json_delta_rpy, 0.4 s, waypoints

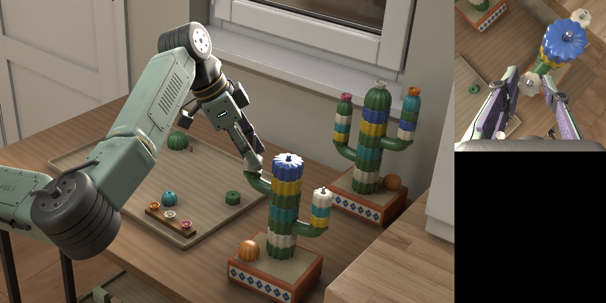R 623 -339 253, 34 -37 -86, -72 -70 1, 34. Base. Camera -208 -955 860, 67 54 -50, 64 -77 3

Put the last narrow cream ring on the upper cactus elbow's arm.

{"arm": {"position": {"x": 0.0, "y": 0.0, "z": -6.0}, "rotation": {"roll": 0.1, "pitch": 0.1, "yaw": 0.1}, "grip": 0.41}}
